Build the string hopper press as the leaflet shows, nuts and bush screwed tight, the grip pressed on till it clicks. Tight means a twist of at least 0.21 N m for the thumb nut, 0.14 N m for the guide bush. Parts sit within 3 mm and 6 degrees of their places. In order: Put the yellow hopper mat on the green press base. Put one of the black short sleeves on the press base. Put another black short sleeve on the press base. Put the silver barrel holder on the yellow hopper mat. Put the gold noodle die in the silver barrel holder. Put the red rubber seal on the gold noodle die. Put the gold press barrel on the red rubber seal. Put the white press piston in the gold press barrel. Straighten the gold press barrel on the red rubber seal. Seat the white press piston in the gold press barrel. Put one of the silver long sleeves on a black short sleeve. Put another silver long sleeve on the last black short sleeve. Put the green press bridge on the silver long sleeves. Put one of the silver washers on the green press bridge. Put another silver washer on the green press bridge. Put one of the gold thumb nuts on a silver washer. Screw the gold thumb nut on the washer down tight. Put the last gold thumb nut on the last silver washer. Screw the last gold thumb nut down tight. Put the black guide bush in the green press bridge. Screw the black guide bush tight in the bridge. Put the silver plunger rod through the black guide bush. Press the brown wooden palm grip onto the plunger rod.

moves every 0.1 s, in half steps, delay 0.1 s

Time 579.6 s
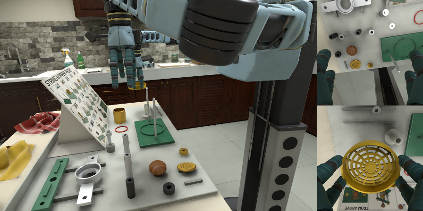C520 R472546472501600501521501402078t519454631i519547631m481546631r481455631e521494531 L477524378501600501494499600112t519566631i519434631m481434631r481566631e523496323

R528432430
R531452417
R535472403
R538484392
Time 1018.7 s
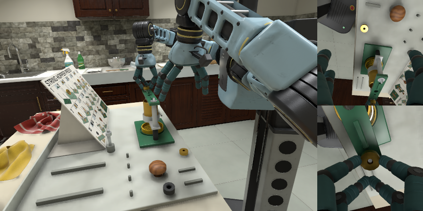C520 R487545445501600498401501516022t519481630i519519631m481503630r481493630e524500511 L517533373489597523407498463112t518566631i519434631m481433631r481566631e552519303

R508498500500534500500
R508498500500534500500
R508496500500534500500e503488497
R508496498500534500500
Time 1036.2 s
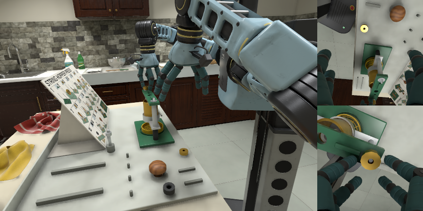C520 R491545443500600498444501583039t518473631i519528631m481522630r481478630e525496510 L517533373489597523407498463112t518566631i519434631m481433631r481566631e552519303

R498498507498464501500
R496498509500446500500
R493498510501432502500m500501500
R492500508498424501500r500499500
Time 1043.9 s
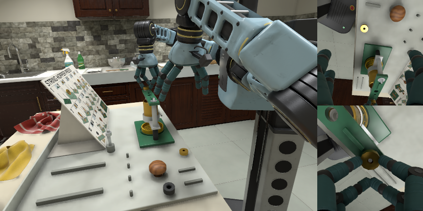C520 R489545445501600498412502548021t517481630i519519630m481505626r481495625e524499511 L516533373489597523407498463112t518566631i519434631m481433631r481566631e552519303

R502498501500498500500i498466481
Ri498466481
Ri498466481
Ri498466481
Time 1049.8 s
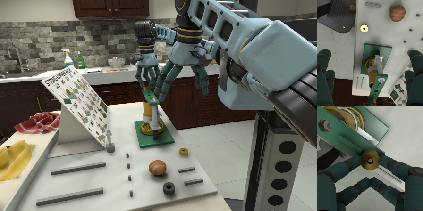C520 R489545444500600498425502566022t518481631i519519630m481505626r481495626e524498511 L517533373489597523407498463112t518566631i519434631m481433631r481566631e552519303

Rt500496500i500504500m500504500r500496500
Rt500491500i500509500m500513502r500487502
Rt500486500i500515500m500520504r500480504
Rt500491500i500510500m500520504r500480504
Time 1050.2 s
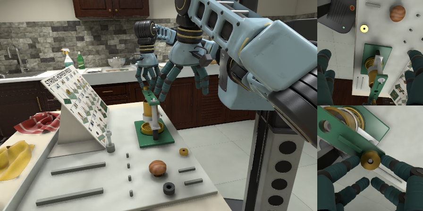C520 R490545444500600498425502567032t518476631i519524631m481510627r481490626e524498511 L517533373489597523407498463112t518566631i519434631m481433631r481566631e552519303

Ri500505500m500515503r500485503
Rm500509501
Rr500495500
Rm500503500r500497500
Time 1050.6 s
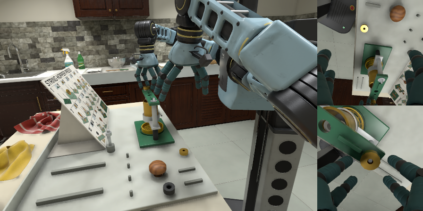C520 R490545444500600498426502567050t518467631i519534631m481530631r481470631e524498511 L517533373489597523407498463112t518566631i519434631m481433631r481566631e552519303

Rt501500500
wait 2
R503482503
R503462503
R500446506500506500500
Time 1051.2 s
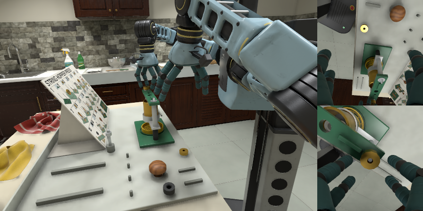C520 R490544444500600498426502567050t519467631i519534631m481533631r481467631e524498511 L517533373489597523407498463112t518566631i519434631m481433631r481566631e552519303

R498444507500514500500
R493456510500526500500
R487472514501536502500t500497500i500502500m500503500r500497500
R486486516501540502500
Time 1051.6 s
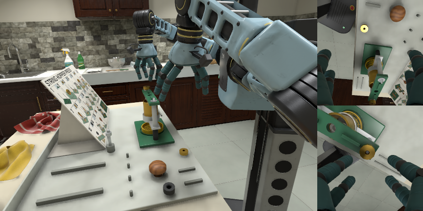C520 R489535445500600498432502574050t519467631i519534631m481533631r481467631e525495510 L517533373489597523407498463112t518566631i519434631m481433631r481566631e552519303

R485492519501542502500t500494500i500505500m500506500r500494500
R485492519501544502500i500505500m500506500r500494500
R485492521500544500500t500495500i500506500m500506500r500494500
R485492521500544500500t500494500i500507500m500506500r500494500
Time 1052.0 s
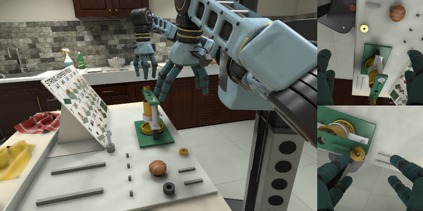C520 R485534448499600498456501590062t519461631i519539631m481539631r481461631e526493510 L517533373489597523407498463112t518566631i519434631m481433631r481566631e552519303

R485492521500542500500m500505500r500495500
R485492519501544502500t500493500i500507500m500507500r500493500
R485492519501542502500
R485492519501544502500t500493500i500508500m500508500r500492500
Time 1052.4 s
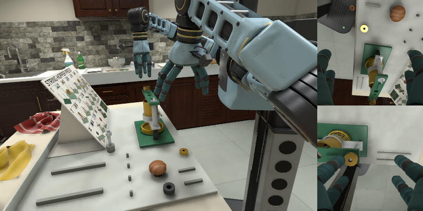C520 R483533451499600499477501597075t519454631i519545631m481545631r481455631e527493511 L517533373489597523407498463112t518566631i519434631m481433631r481566631e552519303

R483492519501542502500i500505500
R485492519501542502500t500493500i500508500m500508500r500492500e505488496
R485494519500542500500
R486496516499544498500t500492500i500509500m500508500r500492500
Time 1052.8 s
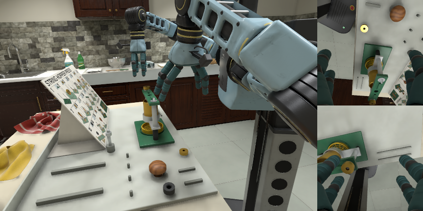C520 R479531453498600499502501600089t519447631i519552631m481553631r481447631e527492511 L517533373489597523407498463112t518566631i519434631m481433631r481566631e552519303

R486498516497542497500t500495500i500506500
R488500516496542495500t500492500i500508500m500508500r500492500
R488502516495542495500t500495500
R488502516494542493500t499494500i500506500m500506500r500494500
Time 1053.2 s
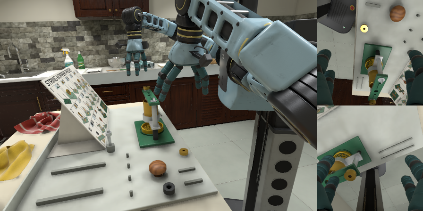C520 R477531456500600498527502596107t519438631i519561631m481561631r481439631e528491511 L517533373489597523407498463112t518566631i519434631m481433631r481566631e552519303

R488502516494542493500m500504500r500496500
R488502516494542493500
R486504516494542493500
R486502516494542493500
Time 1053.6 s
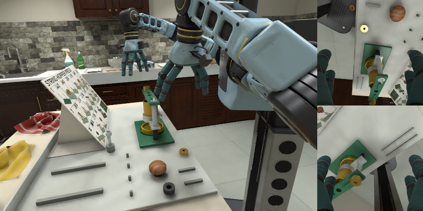C520 R474532458503600494553504585112t518434631i519566631m481566631r481434631e527492511 L517533373489597523407498463112t518566631i519434631m481433631r481566631e552519303

R488502518492542494500
R490502517492542494500
R490502517492542494500
R488502516494542493500
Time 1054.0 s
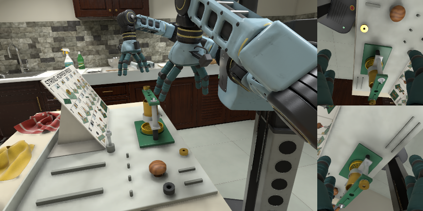C520 R472532460505599489570505571112t518434631i519566631m481566631r481434631e527493512 L517533373489597523407498463112t518566631i519434631m481433631r481566631e552519303

R488502516494542493500
R488502516494542493500
R488502516494542493500
R488502518494542493500
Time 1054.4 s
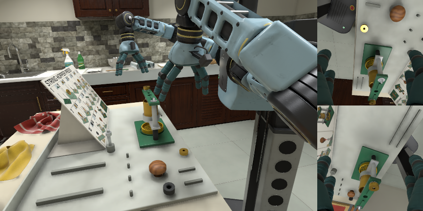C520 R469533462506599484585503552112t518434631i519566631m481566631r481434631e527494514 L517533373489597523407498463112t518566631i519434631m481433631r481566631e552519303

R488502516494540493500
R490502515495538495500
R491502513495532495500
R494502510495526497500e504496505
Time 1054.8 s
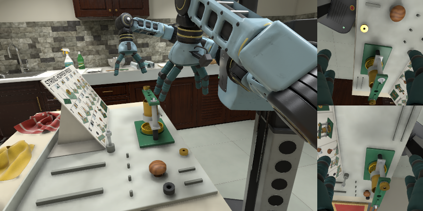C520 R466533465505598479596501528112t518434631i519566631m481566631r481434631e528495516 L517533373489597523407498463112t518566631i519434631m481433631r481566631e552519303

R496500507497518497500
R499500504498510499500
hold
hold
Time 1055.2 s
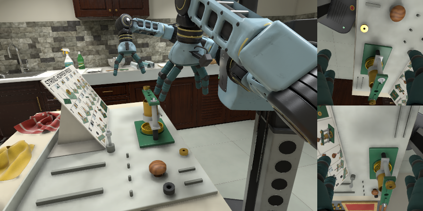C520 R465533465505597477598500520112t518434631i519566631m481566631r481434631e528494516 L517533373489597523407498463112t518566631i519434631m481433631r481566631e552519303

hold
R502498501 B496500500
B483500500
B469500500
B461500500
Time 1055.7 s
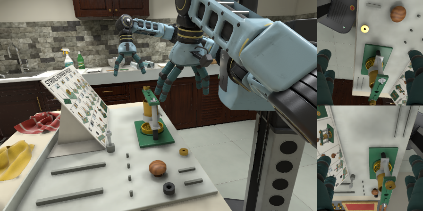C520 R466534465505597477598500520112t518434631i519566631m481566631r481434631e531494516 L518534373490597523407499463112t518566631i519434631m481433631r481566631e554519302

B464500500
B477500500
hold
hold
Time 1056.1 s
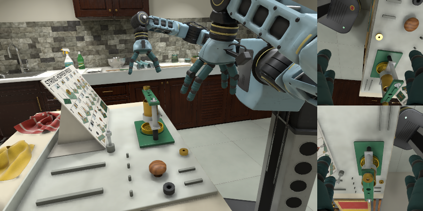C520 R485532462504597477598501520112t518434631i519566631m481566631r481434631e545495513 L536533370488597523407497463112t518566631i519434631m481433631r481566631e568519300

hold
hold
hold
hold
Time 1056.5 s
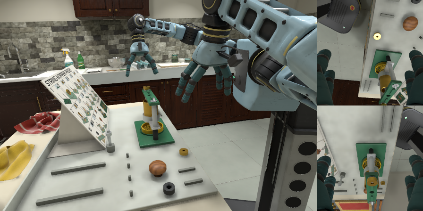C520 R480534463505597477598500520112t518434631i519566631m481566631r481434631e545494513 L532533371490597523407499463112t518566631i519434631m481433631r481566631e568519300

hold
hold
hold
hold
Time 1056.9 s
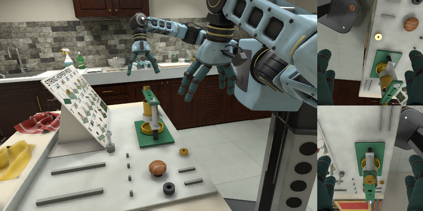C520 R482533462505597477598500520112t518434631i519566631m481566631r481434631e545494513 L533533370489597523407498463112t518566631i519434631m481433631r481566631e568519300

hold
hold
L497506505498494499500t500499500i500501500m500502500r500499500
L492514508497486497500t500495501i500507502m500507502r500493502
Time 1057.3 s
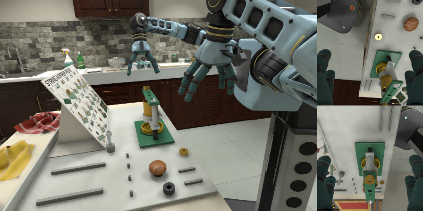C520 R482533462505597477598500520112t518434631i519566631m481566631r481434631e545494513 L533533370489597523407498463112t518566631i519434631m481434631r481566631e568519300

L487524512495478495500t500496500i500504500m500505500r500495500
L481532514492470494500t500497500i500504500m500504500
L478538517492466492500t500498499i500502499m500502499r500498499
L478540517491462490500t500492499i500503499m500503499r500497499
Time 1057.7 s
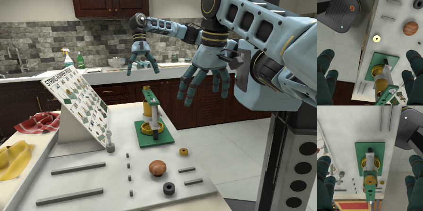C520 R482533462505597477598500520112t518434631i519566631m481566631r481434631e545494513 L530538372489598518413500451106t518561632i519439632m481439632r481561632e564517301

L476540519492462492500t500497499i500504499m500504499r500496499
L476538517490462493500t500492500i500509500m500509500r500490500
L476538517490462493500t500495500i500505500m500505500r500495500
L476538517490462493500t500494500i500510500m500510500r500494500
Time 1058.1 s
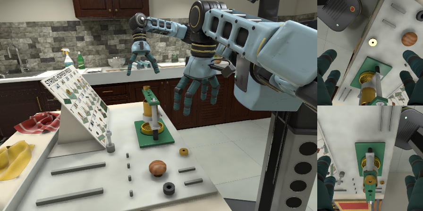C520 R482533462505597477598500520112t518434631i519566631m481566631r481434631e545494513 L526544374492599512424501435096t518556631i519444631m481444631r481556631e559515303

L476538519492464492500t500495500i500505500m500505500r500495500
L476540519492464492500t500495500i500510500m500510500r500489500
L476544519492464492500t500495500i500505500m500505500r500495500
L478550517492462492500t500490500i500505500m500505500r500495500
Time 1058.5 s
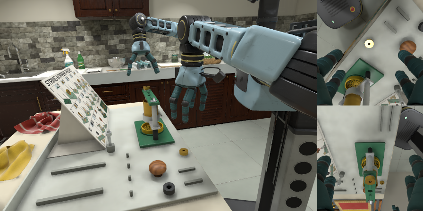C520 R482533462505597477598500520112t518434631i519566631m481566631r481434631e545494513 L522551377496600504440501420080t518548631i519452631m481452631r481549631e552512306

L479558514495462495500t500495500i500505500m500505500r500495500
L483566513498460499500t500495500i500505500m500505500r500489500
L484574511498460501500t500495500i500505500m500505500r500495500e484506509
L486578510501462502500i500505500m500505500r500495500
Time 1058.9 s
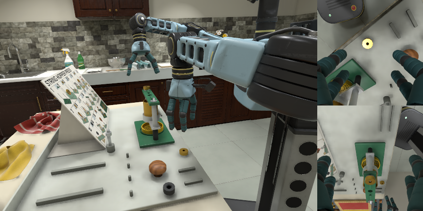C520 R482533462505597477598500520112t518434631i519566631m481566631r481434631e545494513 L518560380500600500459500409066t518541631i519458631m481458631r481541631e546513309

L488576510501466502500t500495500i500505500m500505500r500495500
L490568509501470502500t500495500i500505500m500505500
L493552506501476502500t500495500i500505500m500505500r500495500
L497534505501482502500i500505500m500505500r500496500
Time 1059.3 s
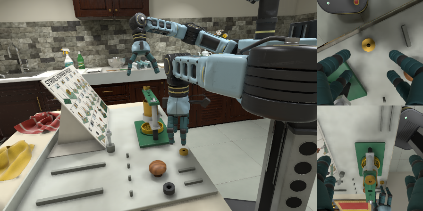C520 R482533462505597477598500520112t518434631i519566631m481566631r481434631e545495513 L515573381500600499480499402055t518535631i519464631m481464631r481535631e543514310

L501518502t500497500i500505500m500505500r500495500
Lt500494499i500509499m500509499r500491499
Lt500499500i500501500m500501500r500499500
Lt500501500r500502500
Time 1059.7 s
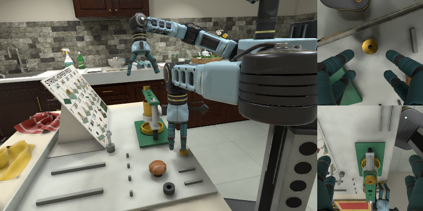C520 R482533462505597477598500520112t518434631i519566631m481566631r481434631e545495513 L514578382499600499487499401044t518530631i519470631m481470631r481529631e542516311

hold
hold
L501502502r500501500
L500508500
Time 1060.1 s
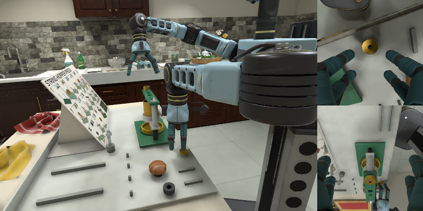C520 R482533462505597477598500520112t518434631i519566631m481566631r481434631e545495513 L514578382499600499487499401045t518531631i519469631m481469631r481531631e542516311

L500516500
L502522499
L502524501
L502526501
